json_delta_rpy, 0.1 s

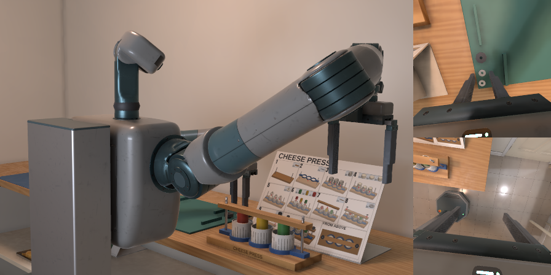R 352 -482 330, 0 0 -100, 0 -100 0, 128. L 740 240 50, 0 0 -100, -1 100 0, 43. Base. Camera -814 -1181 592, 69 71 -14, 72 -70 1

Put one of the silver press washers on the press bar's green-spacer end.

{"left": {"position": {"x": 0.1, "y": -0.1, "z": -4.0}}}
